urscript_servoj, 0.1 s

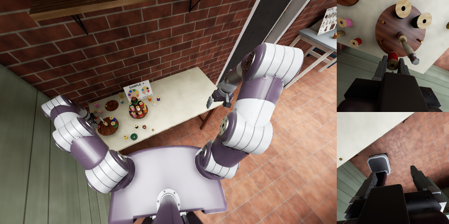R joints 25 15 24 105 0 36 -25, 385 -339 1132, 0 0 -100, 0 -100 0, 94. L joints 41 68 16 61 0 35 -97, 434 513 918, 0 0 -100, -83 -55 0, 31. Torso joints 878. Base. Camera 9 -6 1738, 51 -5 -86, -10 -100 0
servoj([0.4365, 0.2690, 0.4210, 1.8248, 0.0000, 0.6268, -0.4366]) # right
rq_move(0) # right
servoj([0.7136, 1.1874, 0.2787, 1.0608, -0.0049, 0.6128, -1.6945]) # left
rq_move(170) # left
set_torso([0.878])
set_base([0.000, 0.000, 0.0000])

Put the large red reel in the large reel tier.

servoj([0.7134, 1.2062, 0.2788, 1.0474, -0.0048, 0.6028, -1.6944]) # left
rq_move(196) # left
